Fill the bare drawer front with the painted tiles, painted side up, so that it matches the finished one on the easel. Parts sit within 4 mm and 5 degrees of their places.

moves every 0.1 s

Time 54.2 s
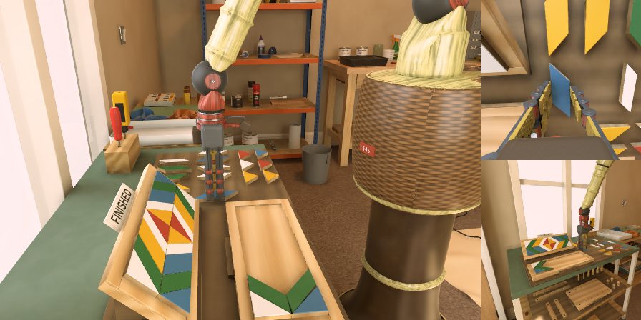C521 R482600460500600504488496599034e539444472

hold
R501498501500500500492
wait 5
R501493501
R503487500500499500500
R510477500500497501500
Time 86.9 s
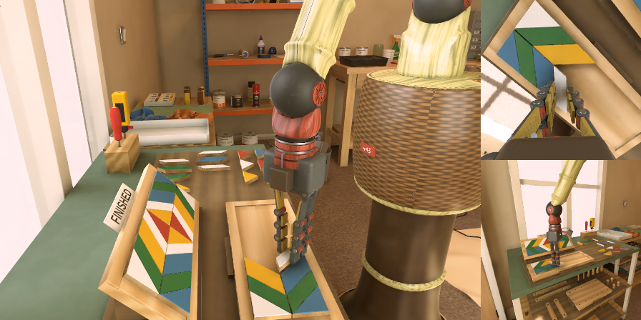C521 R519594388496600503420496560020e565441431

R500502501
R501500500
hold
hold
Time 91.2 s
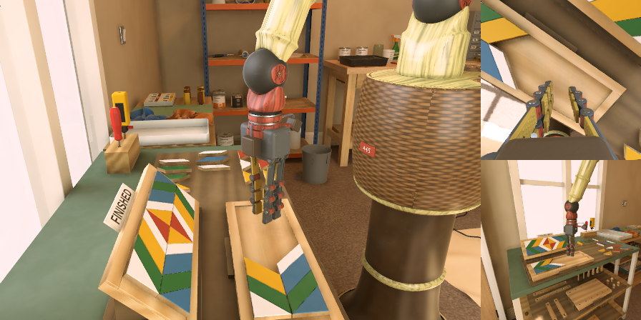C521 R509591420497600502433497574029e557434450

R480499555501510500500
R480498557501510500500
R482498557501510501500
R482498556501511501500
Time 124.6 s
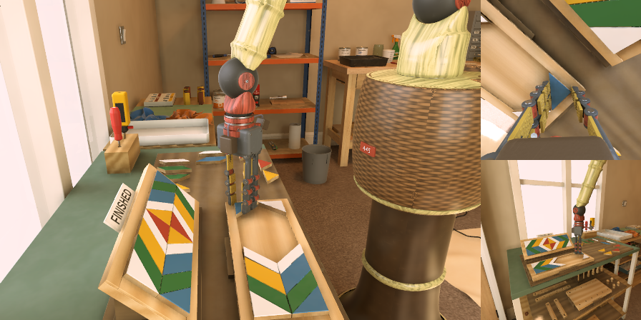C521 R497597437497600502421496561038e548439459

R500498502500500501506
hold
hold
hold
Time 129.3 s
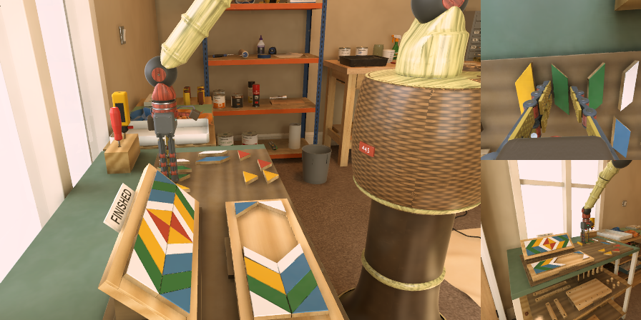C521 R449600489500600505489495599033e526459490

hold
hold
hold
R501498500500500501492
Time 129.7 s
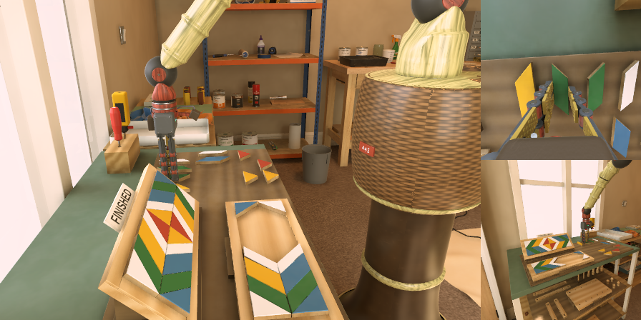C521 R449600489500600505489495599027e526459490

hold
hold
hold
R502493500
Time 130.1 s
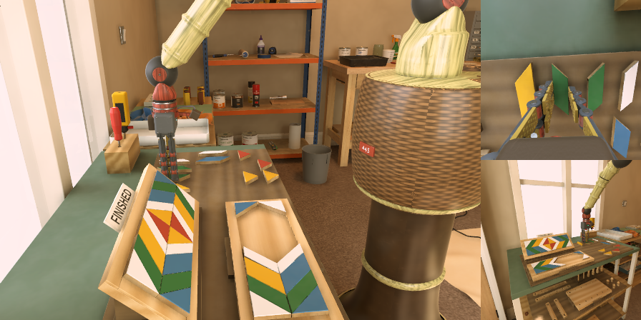C521 R449600489499600505489495599027e526459490

R505487499500499500500
R512476498500497500500
R523471495500494499500
R536475489500490500500
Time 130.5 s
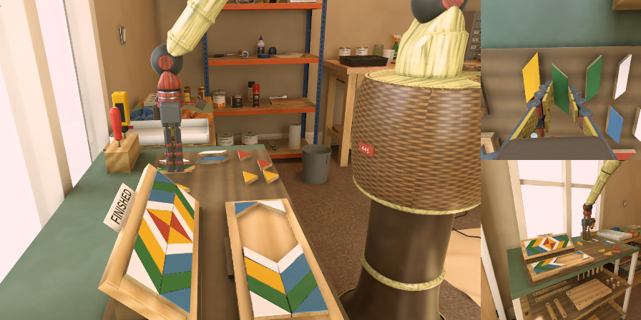C521 R454591488499600504483496598027e530450490

R547485483500487500500
R554494478500486499500
R553496474500485499500
R550497468500485499500
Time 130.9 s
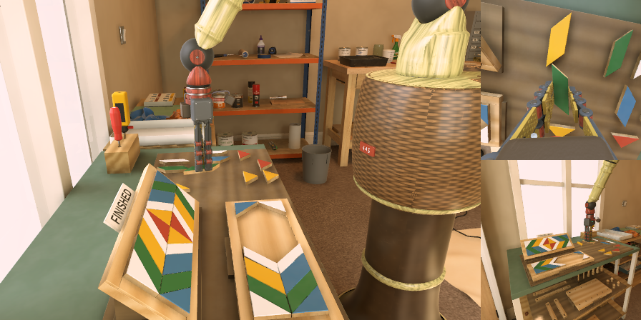C521 R474589478497600504464495593027e539438485

R546498463500485499500
R543498459500485499500
R541499457500485499500
R536498454500485499500
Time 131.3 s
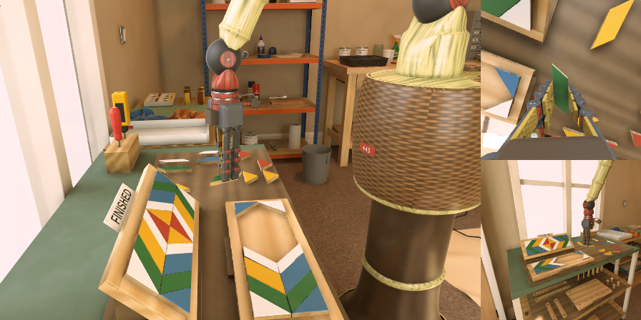C521 R490589461497600504445495583027e547433475

R532498451499486499500
R525498447499486499500
R521500446499485499500
R515502451499485500500
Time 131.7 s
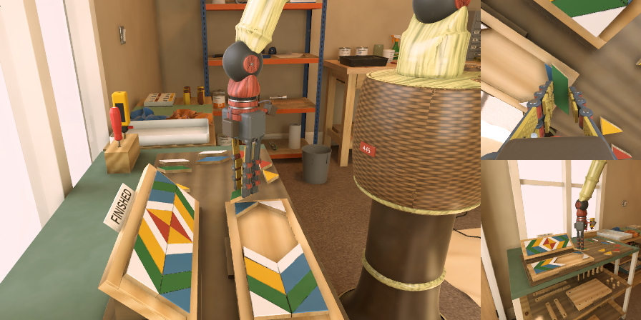C521 R500589439497600504429495570027e552432462

R509503461499486500500
R504504475499489500500
R502503486499493500500
R501502495
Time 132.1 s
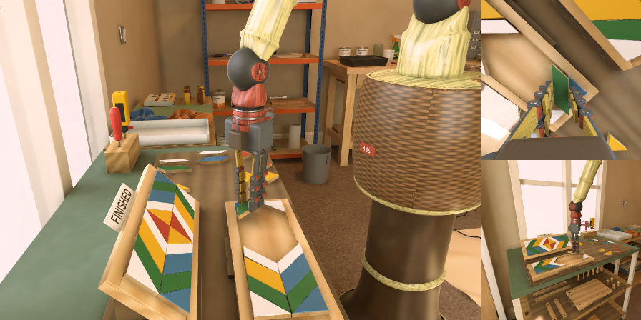C521 R501591429496600503420495560027e554434455

R500499499499499500500
hold
R501498501
hold
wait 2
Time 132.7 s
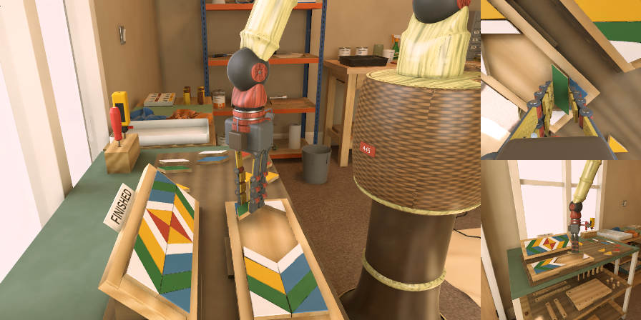C521 R501591428496600503420496560027e554435455

R500498503
hold
hold
hold
R500499501
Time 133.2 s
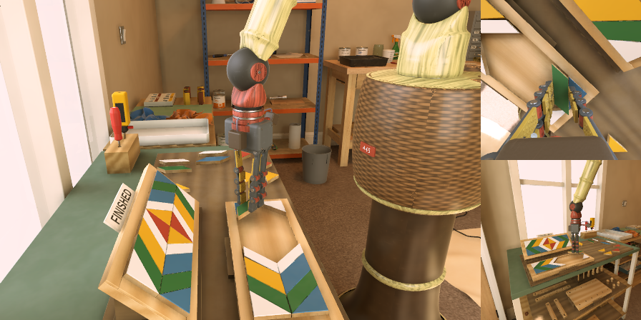C521 R501591429496600503420496560027e553435455

R500501501
R500503501
R500505501
R501505501
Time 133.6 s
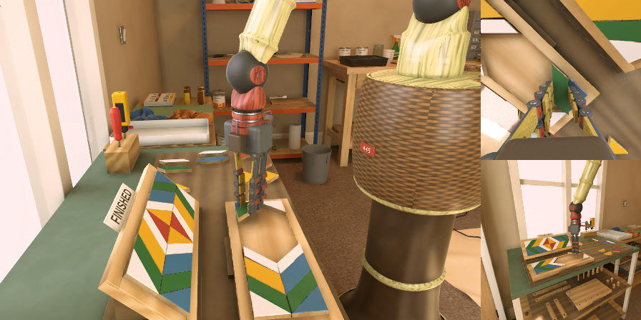C521 R501593429497600503420496560027e553436455

R501504501
R501503501
hold
R501500502
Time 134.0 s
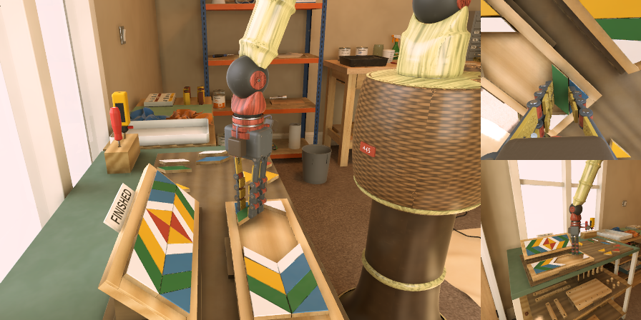C521 R501595429497600503420496560027e552437454

hold
R501499503
hold
hold
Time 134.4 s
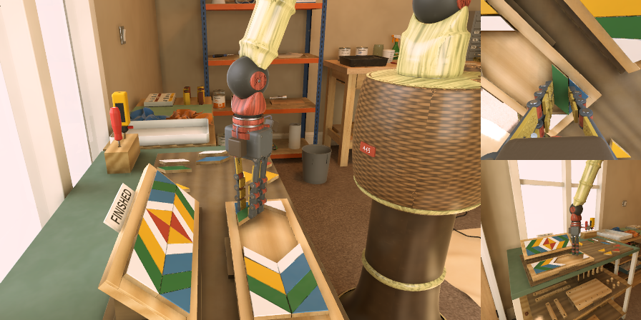C521 R501595429497600503420496560027e552438455

R501498501
hold
hold
R501498501500500500515
R500498501500500500505
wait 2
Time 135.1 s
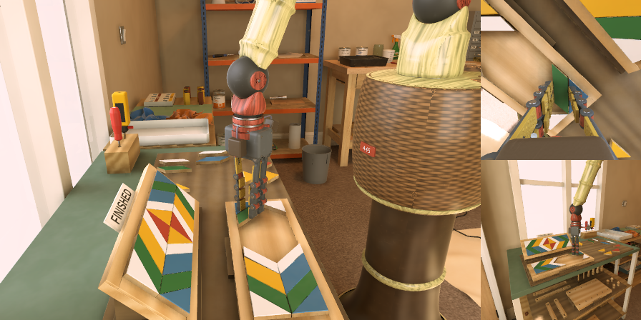C521 R501595429497600503420496560032e552437454

hold
hold
R500496502
R499492504
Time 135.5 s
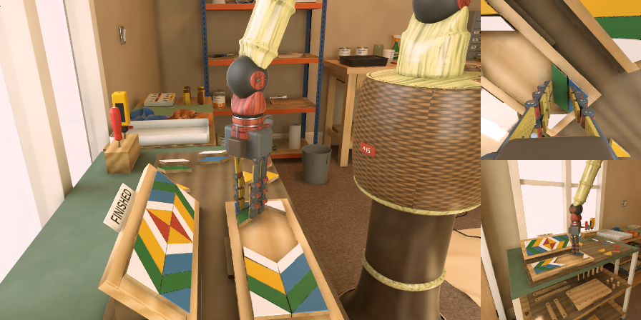C521 R501595429497600503420496560032e552437454

R493488513500502500504
R485487527500505500500
R477490540500508500500
R472494547499511500500
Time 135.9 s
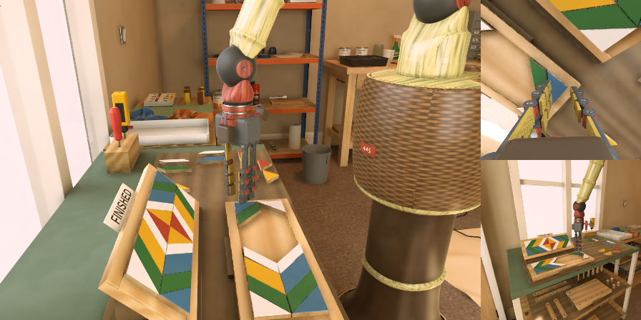C521 R494591441497600503425496566036e550435461

R469496550500514500500
R467497550500515500500
R466497550501515500500
R465499550501514501500
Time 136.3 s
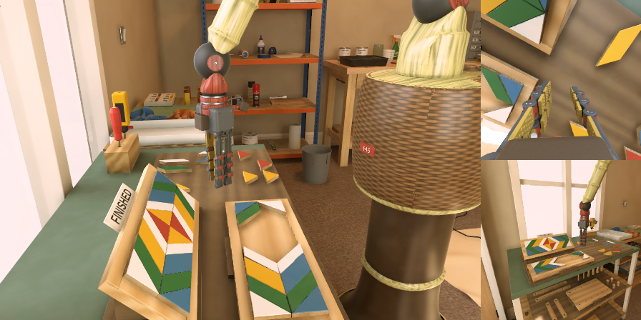C521 R481590461498600503440496580036e543436473

R465499551501514501500
R466499551501514501500
R465497551501515501500
R465497550500515500500
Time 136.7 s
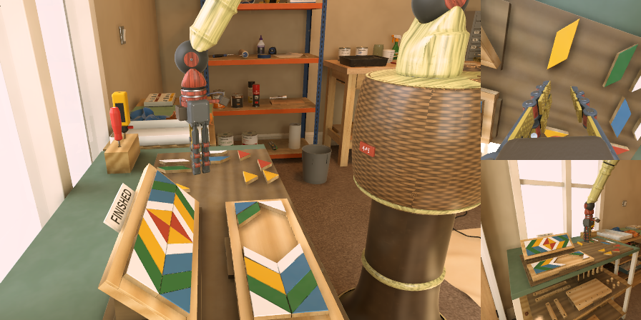C521 R467590482498600504458496590036e537441485

R464499549500515500500
R464501549501514501500
R468504544501514501500
R472507537501514501500
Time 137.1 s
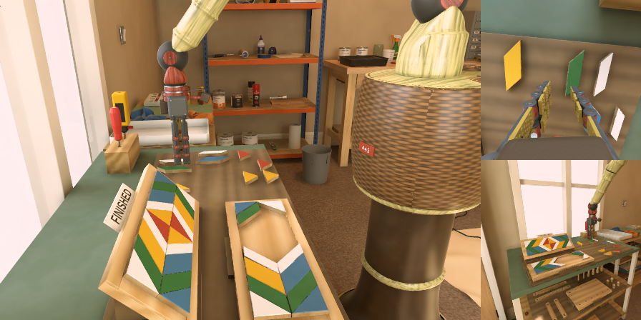C521 R453592501500600503477497597036e530449497

R479509525501513501500
R488510513501509501500
R495507503501505501500
hold
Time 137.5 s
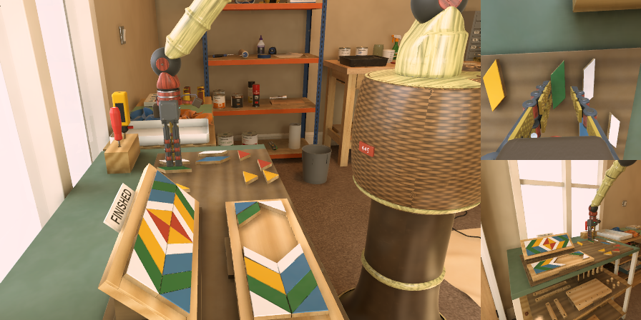C521 R448596507500600504488496599036e527456501

hold
hold
hold
hold
hold
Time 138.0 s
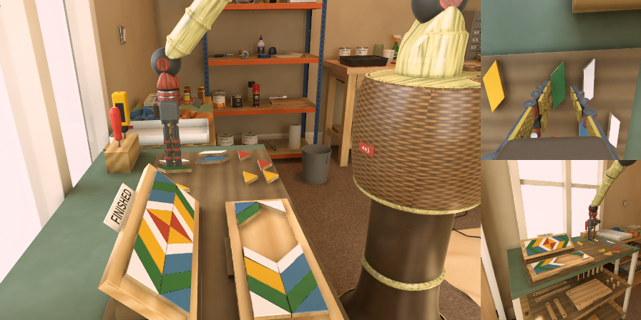C521 R448596507499600505488495599036e527456500

R502498498
R502498497
hold
hold
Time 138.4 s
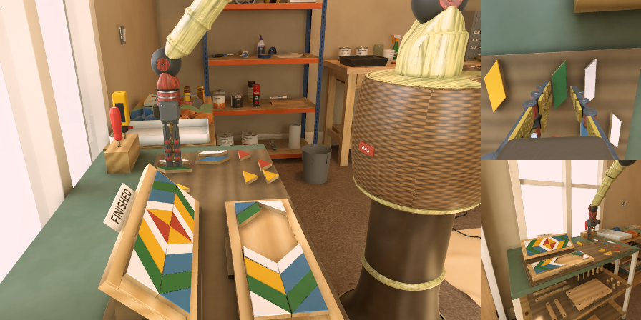C521 R448596506499600505488495599036e527456500

hold
R499499499
R498501497
R498504497
R500506498
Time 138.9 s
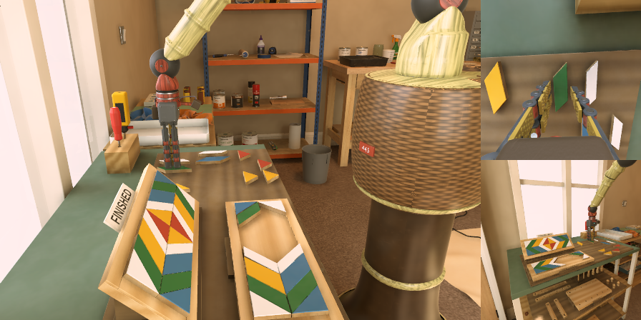C521 R448597505499600505488495599036e526457500

R500506499
R500504499
R501502499
R501501500
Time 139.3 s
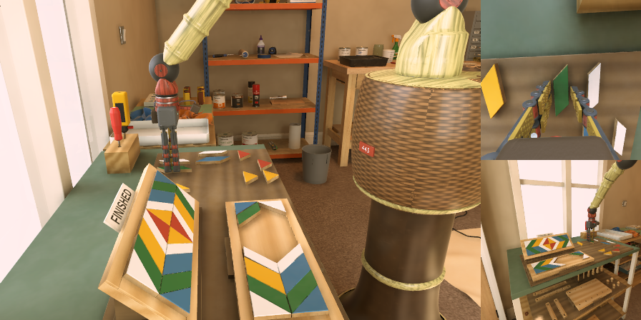C521 R447600505499600505488495599036e525459500

hold
hold
hold
R501498499500499500483
hold
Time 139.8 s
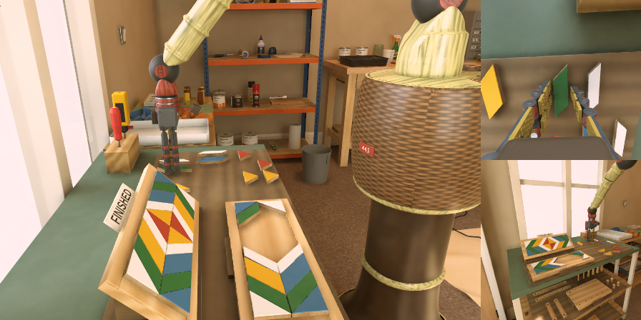C521 R447600505499600505487495599036e525460500

hold
hold
hold
hold
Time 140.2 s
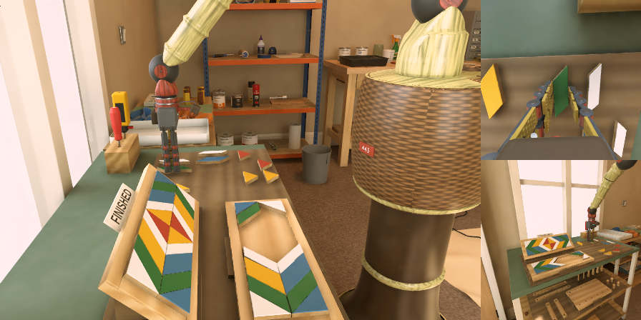C521 R447600505499600505487495599028e525460500

hold
hold
hold
hold
R503492499
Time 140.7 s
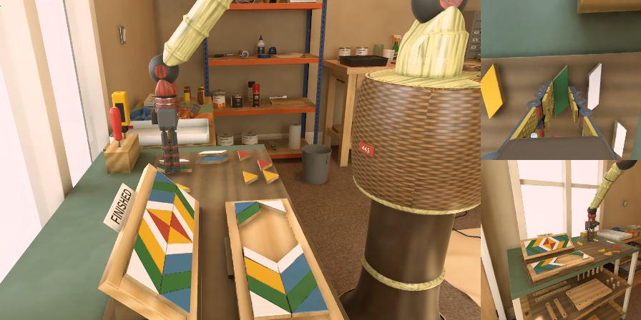C521 R447600505499600505487495599027e525460500

R504486498500501500500
R511477490500503500500
R520473480500505500500
R530477469500508500500
